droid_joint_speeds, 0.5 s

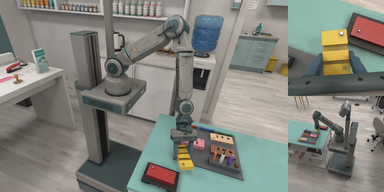R joints -4 49 -27 117 142 0 89, 526 -228 73, 21 -40 -89, -89 -45 -1, 56. Torso joints 581. Base. Camera 515 -763 666, -30 81 -50, 93 37 5

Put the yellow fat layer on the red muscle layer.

[0.18, -0.03, 0.22, -0.15, -0.09, -0.51, 0.64, 0.58, -0.001, 0.000, 0.000, 0.000]
